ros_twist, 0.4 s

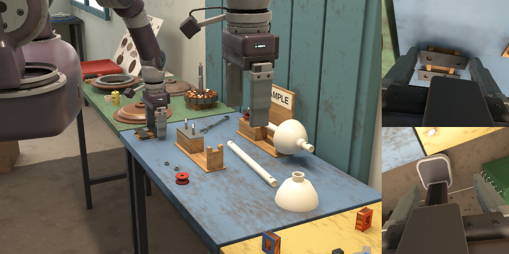R 397 -191 1134, 0 0 -100, 0 -100 0, 94. L 388 537 844, 0 -1 -100, 15 -99 0, 94. Camera 125 -855 1368, 25 90 -35, 96 -27 -2

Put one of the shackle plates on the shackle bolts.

right_twist: {linear: {x: 0.000, y: 0.000, z: 0.000}, angular: {x: 0.00, y: 0.00, z: 0.00}}
right_gripper: {position: 0.094}
left_twist: {linear: {x: 0.000, y: 0.002, z: -0.015}, angular: {x: 0.00, y: 0.00, z: 0.00}}
left_gripper: {position: 0.094}
